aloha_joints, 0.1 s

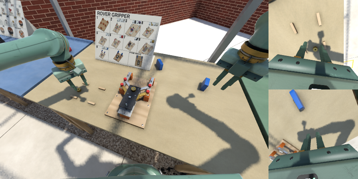R joints 130 72 -106 120 -117 116 -122, 423 -340 151, 0 0 -100, -76 -65 0, 19. L joints 101 53 -90 106 125 -109 -53, 503 259 68, 0 0 -100, -62 78 0, 42. Torso joints 243. Base. Camera 183 -2 430, 62 -1 -78, -2 -100 0
[1.765, 0.917, -1.563, 1.844, 2.179, -1.909, -0.932, 0.38, 2.265, 1.263, -1.856, 2.094, -2.034, 2.027, -2.134, 0.17, 0.243, 0.000, 0.000, 0.000]

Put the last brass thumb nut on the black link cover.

[1.766, 0.939, -1.594, 1.777, 2.153, -1.866, -0.728, 0.38, 2.265, 1.263, -1.856, 2.094, -2.035, 2.028, -2.134, 0.17, 0.243, 0.000, 0.000, 0.000]
